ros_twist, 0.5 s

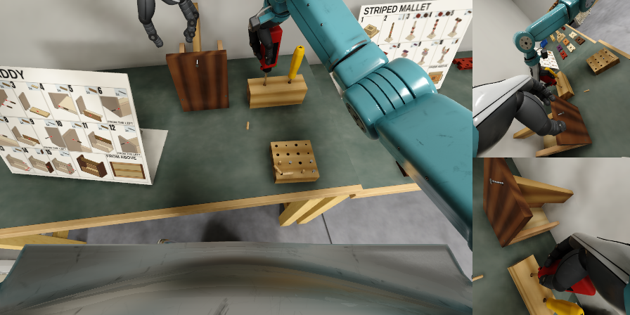R 653 -74 979, -11 -18 -98, 88 44 -18, 25, tips 13 23 124, 21 51 119, 4 74 125. L 553 132 1099, 8 3 -100, -36 93 0, 47, tips 15 -15 124, 21 -77 125, 4 -78 125. Base. Head 0 62. Camera 126 0 1364, 47 0 -88, 0 -100 0

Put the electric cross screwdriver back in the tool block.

right_twist: {linear: {x: 0.001, y: 0.000, z: -0.048}, angular: {x: 0.00, y: 0.00, z: 0.00}}
right_gripper: {position: 0.009}
right_thumb: {thumb_x: -0.002, thumb_y: -0.002, thumb_z: 0.001}
right_index: {index_x: 0.000, index_y: 0.001, index_z: 0.003}
right_middle: {middle_x: 0.000, middle_y: 0.000, middle_z: 0.000}
left_twist: {linear: {x: 0.000, y: 0.000, z: 0.000}, angular: {x: 0.00, y: 0.00, z: 0.00}}
left_gripper: {position: 0.047}
left_thumb: {thumb_x: 0.000, thumb_y: 0.000, thumb_z: 0.000}
left_index: {index_x: 0.000, index_y: 0.000, index_z: 0.000}
left_middle: {middle_x: 0.000, middle_y: 0.000, middle_z: 0.000}
cmd_vel: {linear: {x: 0.000, y: 0.000}, angular: {z: 0.000}}
head: {pan: 0.00, tilt: 0.00}
